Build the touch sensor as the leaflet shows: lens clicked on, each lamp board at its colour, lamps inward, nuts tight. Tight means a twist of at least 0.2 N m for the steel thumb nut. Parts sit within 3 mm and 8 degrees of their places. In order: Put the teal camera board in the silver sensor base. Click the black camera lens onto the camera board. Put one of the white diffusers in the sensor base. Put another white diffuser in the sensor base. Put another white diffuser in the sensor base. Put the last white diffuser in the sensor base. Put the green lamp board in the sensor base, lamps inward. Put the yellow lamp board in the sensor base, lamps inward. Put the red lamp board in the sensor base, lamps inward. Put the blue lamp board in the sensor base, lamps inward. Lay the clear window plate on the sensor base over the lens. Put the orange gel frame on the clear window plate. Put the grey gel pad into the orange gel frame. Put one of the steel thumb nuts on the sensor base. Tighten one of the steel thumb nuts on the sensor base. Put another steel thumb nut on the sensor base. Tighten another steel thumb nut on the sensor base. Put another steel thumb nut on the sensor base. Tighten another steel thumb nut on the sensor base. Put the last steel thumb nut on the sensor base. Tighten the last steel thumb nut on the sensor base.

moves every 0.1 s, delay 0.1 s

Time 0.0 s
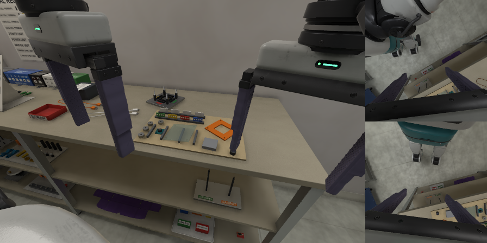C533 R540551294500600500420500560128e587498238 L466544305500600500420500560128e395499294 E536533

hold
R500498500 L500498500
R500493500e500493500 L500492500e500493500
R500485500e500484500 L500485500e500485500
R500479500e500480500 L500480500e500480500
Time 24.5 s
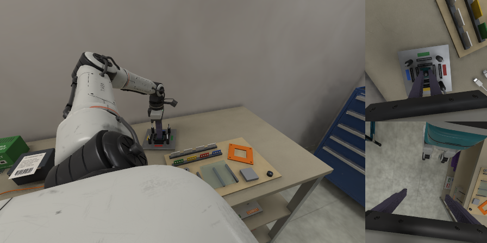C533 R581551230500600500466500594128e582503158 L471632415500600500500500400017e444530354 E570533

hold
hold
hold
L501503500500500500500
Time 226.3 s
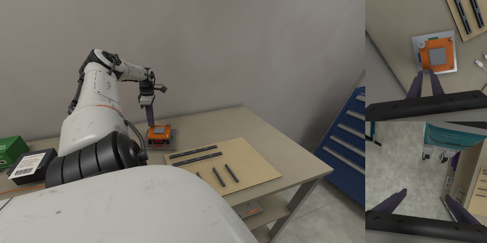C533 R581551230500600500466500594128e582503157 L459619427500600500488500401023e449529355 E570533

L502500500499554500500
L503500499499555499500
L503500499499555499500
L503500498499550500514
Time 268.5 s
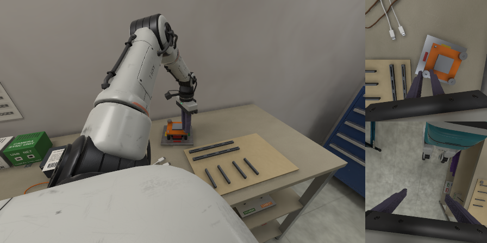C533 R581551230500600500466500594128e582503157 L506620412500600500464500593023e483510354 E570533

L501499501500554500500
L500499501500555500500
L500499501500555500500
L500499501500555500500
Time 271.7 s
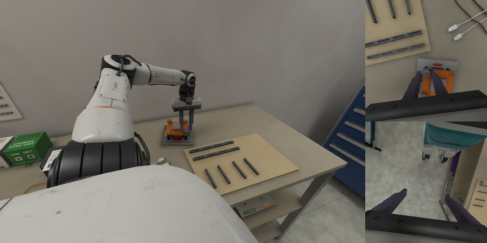C533 R581551230500600500466500594128e582503157 L506619412500600500406500467033e457532359 E570533

L500501500500446500500
L500500500500446500500
L500500500500446500500
L500500500500445499500e507489500
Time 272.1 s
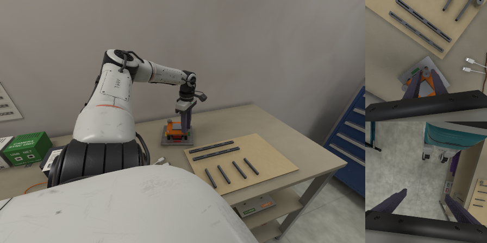C533 R581551230500600500466500594128e582503157 L506619412499600500461500408033e459529358 E570533

L500500500500445500500
L500499500500446500500
L500500500500446500500
L500500500500446500500
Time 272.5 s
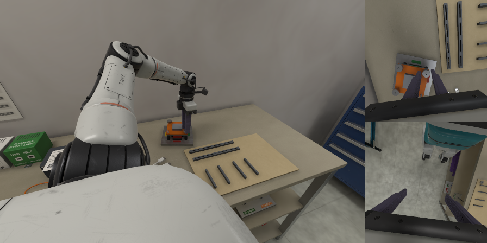C533 R581552230500600500466500594128e582503157 L506620412500600500543500410033e462524358 E570533

L500500500500446500500
L500500500500446500500
L500500500500446500500
L500500500500446500500
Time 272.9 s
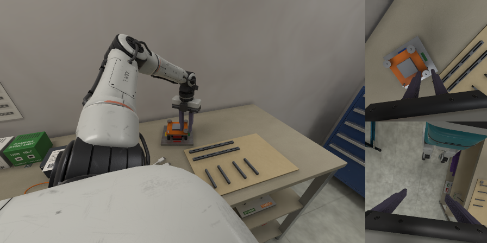C533 R581552230500600500466500594128e582503157 L506620412500600499596500471033e466520358 E570533

L500500500500446500500
L500500500500446501500
L500500500500446501500
L500499500500446500500
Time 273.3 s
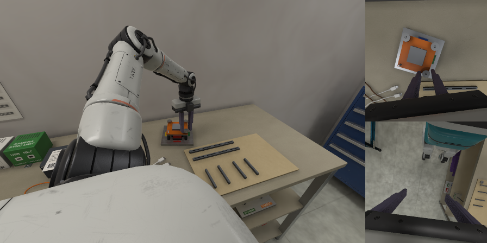C533 R581552230500600500466500594128e582503157 L506620412500600500585500552033e471516357 E570533

L500499500500445500500
L500500500500445500500
L500500500500446500500
L500500500500446500500
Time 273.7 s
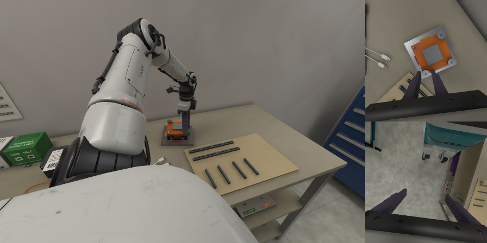C533 R581552230500600500466500594128e582503157 L506620412500600500518500598033e477512355 E570533

L500500500500450500467
L500500500500470500500
hold
hold
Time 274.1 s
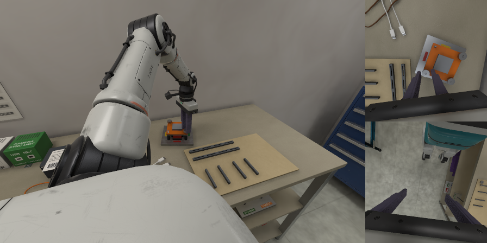C533 R581552230500600500466500594128e582503157 L506620412500600501452500588033e483510354 E570533

hold
L500500500500500500500
hold
hold
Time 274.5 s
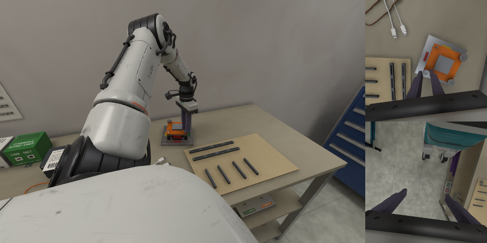C533 R581552230500600500466500594128e582503157 L506620412500600500451500587024e483510354 E570533

hold
L500500500500523500500
L500500500500547500500
L500500500500554500500
L500500500500554500500
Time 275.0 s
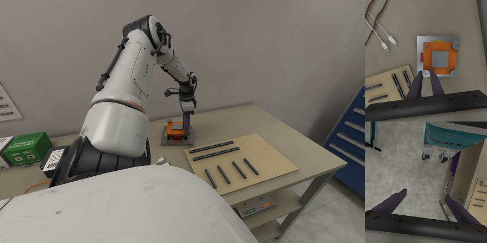C533 R581552230500600500466500594128e582503157 L506620412500600500495500600024e480511355 E570533

L500500500500554500500
L500500500500554500500
L500499500500554500500
L500499500500554500500
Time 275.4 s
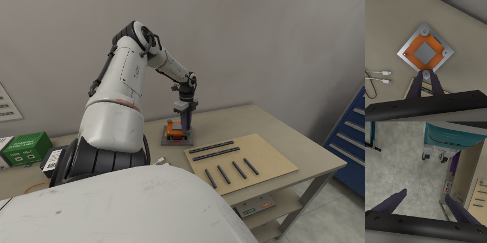C533 R581552230500600500466500594128e582503157 L506620412500600500571500571023e473514356 E570533

L500500501500554500500
L500500501500554500500
L500500501500554500500
L500500501500554499500
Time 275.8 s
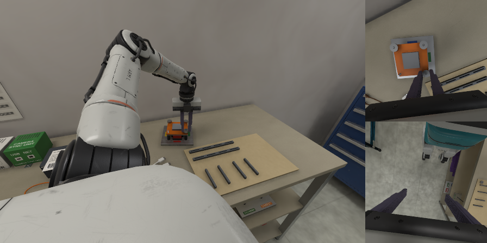C533 R581552230500600500466500594128e582503157 L506620412500600500600500495023e467519357 E570533

L500500501500555499500
L500500500500555500500
L500500500500554500500
L500499500500554500500
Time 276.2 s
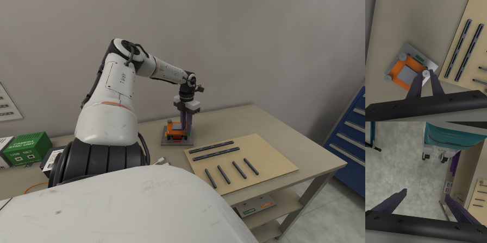C533 R581552230500600500466500594128e582503157 L506620412500600500563500422023e463523358 E570533

L500499500500554500500
L500500500500554500500
L500499500500554500500
L501499500500555500500
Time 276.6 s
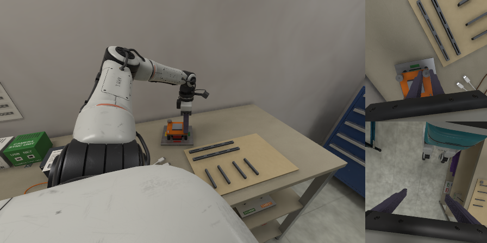C533 R581552230500600500466500594128e582503157 L506620412499600500485500401023e460527358 E570533

L501499500499555500500
L500499500499554500500
L500499500500554500500
L500499500500554500500
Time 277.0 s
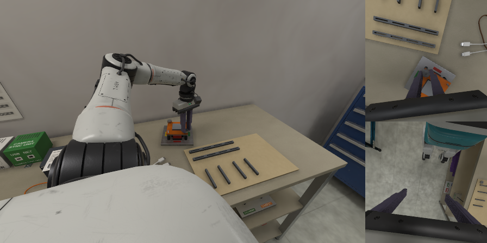C533 R581552230500600500466500594128e582503157 L506620412499600500416500445023e458531358 E570533

L500499500500554500500
L500499500500551500514
L500499500500532500510
L500499500500511500500
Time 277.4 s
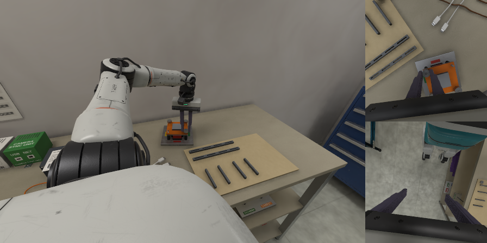C533 R581552230500600500466500594128e582503157 L506620412500600500402500519023e456534358 E570533

hold
L500500500500495500500
L500500500500476500500
L500500499500456500500
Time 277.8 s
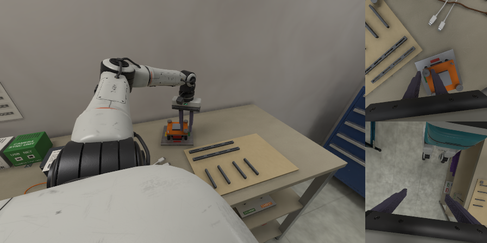C533 R581552230500600500466500594128e582503157 L506619412500600501401500515033e456534359 E570533

L500500499500447500500e503491499
L500500500500446500500
L499500500500446500500
L500500500500446499500
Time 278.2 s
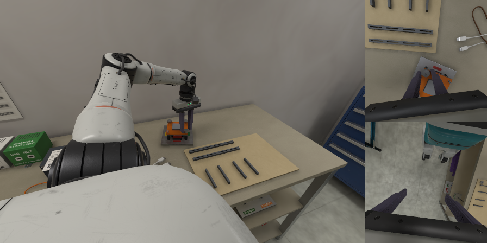C533 R581551230500600500466500594128e582503157 L506619412499600500420499440033e458531359 E570533

L500500500500445499500
L500500501500445500500
L501501501500446500500
L501500500500446500500
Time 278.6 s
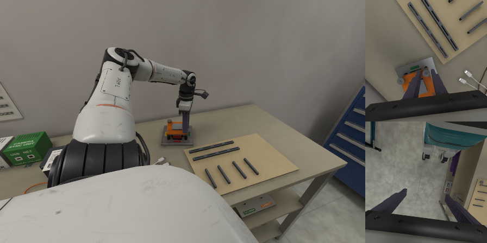C533 R581551230500600500466500594128e582503157 L506619412500600500492500400033e459528358 E570533

L500500501500446500500e508489499
L500500501500446500500
L500500500500446500500
L500500499500446500500
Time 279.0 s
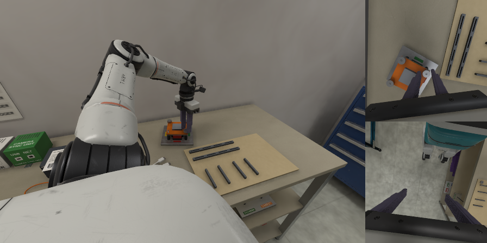C533 R581551230500600500466500594128e582503157 L506619412500600499568500427033e463524358 E570533

L501500499500446500500
L500500500500445500500
L500500500501445500500
L500500500500446500500
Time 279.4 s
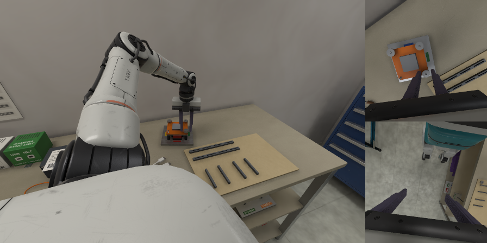C533 R581551230500600500466500594128e582503157 L506619412500600500600500503033e466520357 E570533

L500500500500446500500
L500500500500446500500
L499500500500446500500
L499500500500446500500
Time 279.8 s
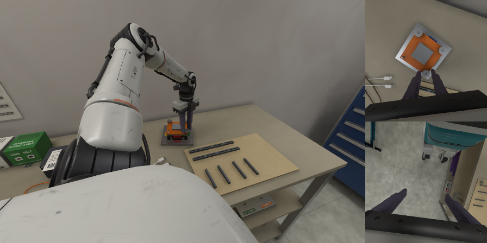C533 R581551230500600500466500594128e582503157 L506619412501600500565499576033e471515356 E570533

L500500500500446500500
L500500499499446500500
L500500500499446500500
L500500500500450500467
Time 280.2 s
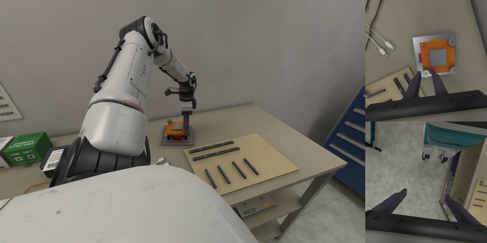C533 R581551230500600500466500594128e582503157 L506620412500600500487500599033e478512355 E570533

L501499500500470500500
L500499500500490500500
hold
hold
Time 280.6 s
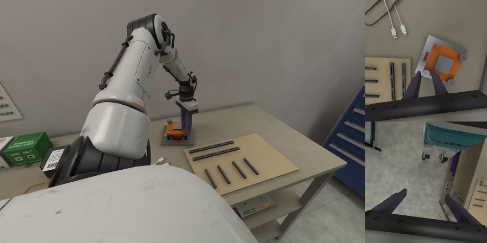C533 R581551230500600500466500594128e582503157 L506619412500600500451500587030e482510354 E570533

L500500500
hold
hold
hold
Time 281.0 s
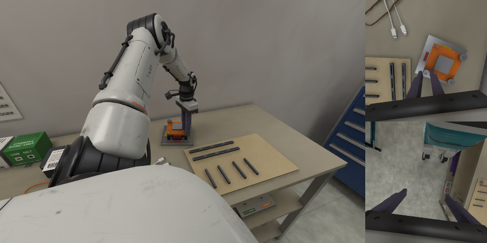C533 R581551230500600500466500594128e582503157 L506619412500600500451500587023e482510354 E570533

L500500500500524500500
L499500500500547500500
L499500500500554500500
L500500500500554500500
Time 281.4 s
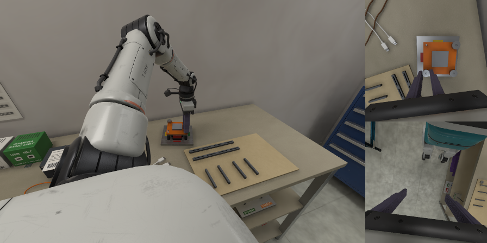C533 R581551230500600500466500594128e582503157 L506619412500600500495500600023e479511355 E570533

L500500500500554500500
L500500500500554500500
L500500500500554500500
L500500500500554500500
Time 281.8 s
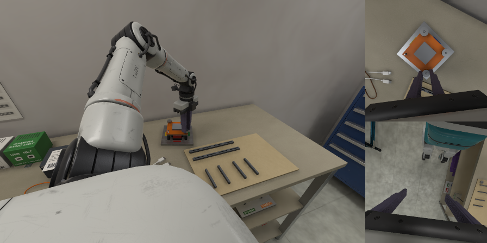C533 R581551230500600500466500594128e582503157 L506619412500600500571500570023e472515356 E570533

L500500500500554500500
L500500500500554500500
L500500501500554500500
L500500501500554500500
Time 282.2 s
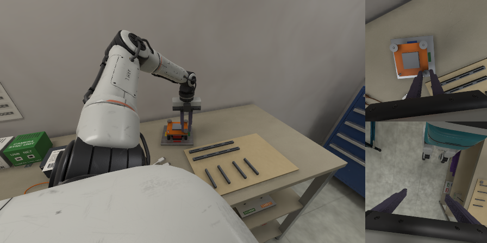C533 R581551230500600500466500594128e582503157 L506619412500600500600500494023e467519357 E570533

L500500501500554499500
L500500501500555499500
L500500501500555500500
L500500501500554500500
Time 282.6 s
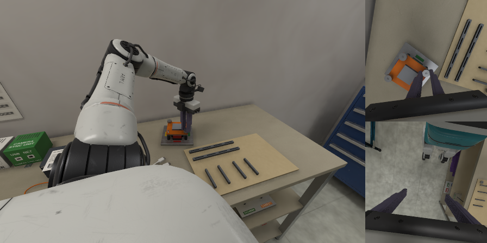C533 R581551230500600500466500594128e582503157 L506619412500600500562500422023e462524358 E570533

L500500501500554500500
L500500501500554500500
L501500501500554500500
L501500501500554500500
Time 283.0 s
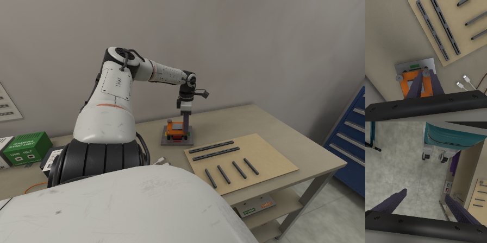C533 R581551230500600500466500594128e582503157 L506619412499600500484500401023e460528358 E570533

L500500501500555499500
L500500501500555499500
L500500500500554500500
L500500500500554500500
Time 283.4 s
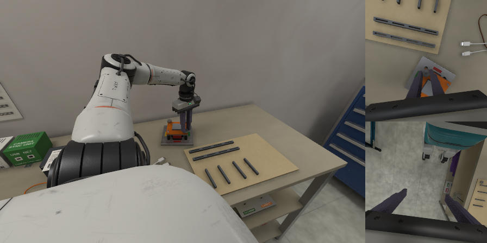C533 R581551230500600500466500594128e582503157 L506619412500600500416500446023e457532358 E570533

L500500500500554500500
L500500500500551500514
L500500500500532500510
L499500499500511500500
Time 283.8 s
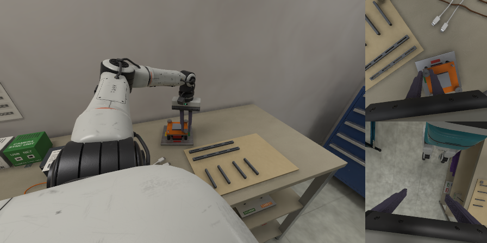C533 R581551230500600500466500594128e582503157 L506620412500600500402500519023e456535359 E570533

L499499500
L500499500500495500500
L500501500500476500500
L501501500500456500500e504492500
